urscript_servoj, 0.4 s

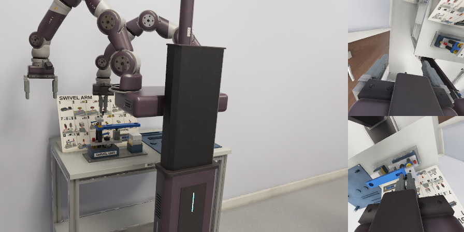R joints -61 41 16 84 -1 39 -105, 282 208 234, 0 -1 -100, 23 97 -1, 9. L joints 54 22 8 116 -1 34 -53, 268 475 312, 0 1 -100, 0 -100 -1, 94. Torso joints 855. Base. Camera -1060 650 551, 83 -52 -23, -51 -86 7
servoj([-1.0623, 0.7204, 0.2823, 1.4642, -0.0108, 0.6780, -1.8398]) # right
rq_move(231) # right
servoj([0.9362, 0.3839, 0.1340, 2.0224, -0.0113, 0.5950, -0.9272]) # left
rq_move(0) # left
set_torso([0.855])
set_base([0.000, 0.000, 0.0000])

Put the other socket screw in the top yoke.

servoj([-1.0764, 0.7737, 0.2712, 1.4077, -0.0135, 0.6846, -1.8877]) # right
rq_move(254) # right
servoj([0.9362, 0.3835, 0.1338, 2.0227, -0.0102, 0.5961, -0.9280]) # left
set_base([0.000, 0.000, 0.0001])
